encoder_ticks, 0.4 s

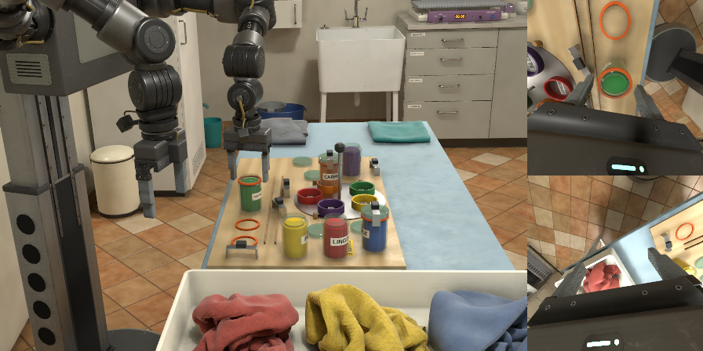R joints -59 139 30 106 -48 13 147, 500 -397 1067, 0 0 -100, 0 100 0, 110. L joints 87 0 -114 85 -66 -1 -92, 494 24 954, 0 0 -100, -100 -6 0, 72. Torso joints 881. Base. Camera 1059 -1341 1522, -34 87 -36, 94 35 -4
1379,3630,2389,3250,1505,2195,3722,110,3039,2048,752,3013,1297,2039,1006,72,881,0,0,2048

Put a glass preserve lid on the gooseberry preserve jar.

1379,3631,2389,3251,1505,2194,3723,110,3058,2063,763,3039,1286,2046,1016,72,881,0,0,2048
